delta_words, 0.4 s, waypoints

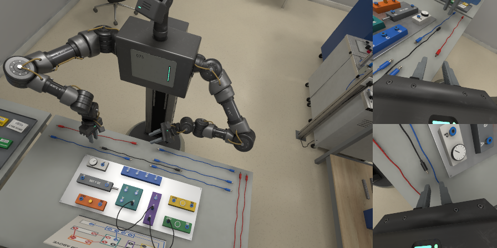R -318 1082 565, -1 97 -23, -44 -21 -87, 22. L -19 1093 600, -84 50 -18, -20 0 98, 39. Base. Camera 1986, 13 83 54, 99 -16 0

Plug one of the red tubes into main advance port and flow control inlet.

R left 140 down 15 away 67 tipaway 14 ccw 12 tipleft 20 L left 4 down 2 away 12 cw 2 B500500500
